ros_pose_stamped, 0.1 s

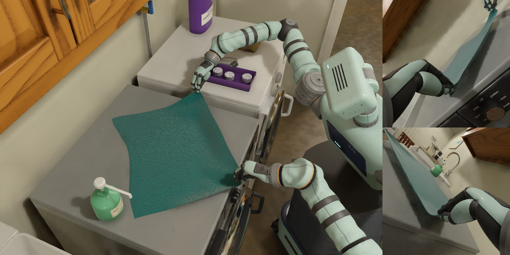R 529 -432 61, 39 19 -90, 81 39 43, 0, tips 11 38 104, 19 43 106, 4 38 104. L 564 -8 58, 33 -32 -89, -64 61 -46, 0, tips 12 -36 105, 15 -44 106, 4 -41 105. Camera 893 501 892, -23 -65 -72, -93 36 -3
right_pose: {position: {x: 0.5293, y: -0.4320, z: 0.0613}, orientation: {x: 0.519, y: 0.826, z: 0.186, w: 0.116}}
right_gripper: {position: 0.0000}
right_thumb: {thumb_x: 0.0111, thumb_y: 0.0377, thumb_z: 0.1039}
right_index: {index_x: 0.0192, index_y: 0.0428, index_z: 0.1058}
right_middle: {middle_x: 0.0036, middle_y: 0.0383, middle_z: 0.1040}
left_pose: {position: {x: 0.5641, y: -0.0076, z: 0.0578}, orientation: {x: -0.381, y: 0.894, z: -0.217, w: 0.092}}
left_gripper: {position: 0.0000}
left_thumb: {thumb_x: 0.0117, thumb_y: -0.0356, thumb_z: 0.1049}
left_index: {index_x: 0.0153, index_y: -0.0443, index_z: 0.1057}
left_middle: {middle_x: 0.0041, middle_y: -0.0405, middle_z: 0.1050}

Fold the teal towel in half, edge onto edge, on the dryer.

right_pose: {position: {x: 0.5210, y: -0.4378, z: 0.0839}, orientation: {x: 0.537, y: 0.821, z: 0.164, w: 0.104}}
right_gripper: {position: 0.0001}
right_thumb: {thumb_x: 0.0147, thumb_y: 0.0553, thumb_z: 0.0962}
right_index: {index_x: 0.0160, index_y: 0.0278, index_z: 0.0990}
right_middle: {middle_x: 0.0041, middle_y: 0.0346, middle_z: 0.1018}
left_pose: {position: {x: 0.5493, y: -0.0125, z: 0.0827}, orientation: {x: -0.399, y: 0.893, z: -0.190, w: 0.083}}
left_thumb: {thumb_x: 0.0150, thumb_y: -0.0565, thumb_z: 0.0957}
left_index: {index_x: 0.0164, index_y: -0.0301, index_z: 0.1000}
left_middle: {middle_x: 0.0043, middle_y: -0.0338, middle_z: 0.1014}
